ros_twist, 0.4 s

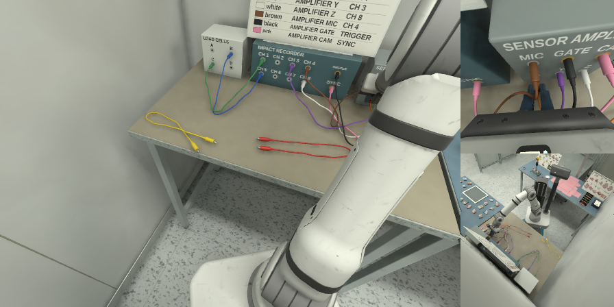R 512 -424 51, 50 -34 -79, -56 -83 0, 11. Base. Head -10 49. Camera -1 137 475, 64 -11 -76, -17 -98 0

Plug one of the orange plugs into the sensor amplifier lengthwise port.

twist: {linear: {x: 0.005, y: -0.004, z: 0.001}, angular: {x: 0.00, y: 0.00, z: 0.00}}
gripper: {position: 0.000}
cmd_vel: {linear: {x: 0.000, y: 0.000}, angular: {z: 0.000}}
head: {pan: 0.00, tilt: 0.00}
